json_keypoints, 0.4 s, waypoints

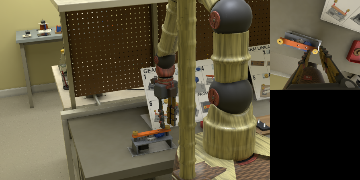R 453 -14 110, -1 0 -100, 20 -98 0, 36. Base. Camera -763 663 783, 86 -38 -35, -42 -91 -5
{"arm": {"points": [454.5, -13.9, 229.6, 447.8, 13.5, 109.7, 458.8, -41.1, 109.5]}, "base": [0.0, 0.0, 0.000]}

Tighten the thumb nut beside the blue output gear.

{"arm": {"points": [442.2, -29.8, 253.7, 436.4, 32.5, 140.7, 470.4, -56.5, 130.5]}, "base": [0.0, 0.1, 0.000]}
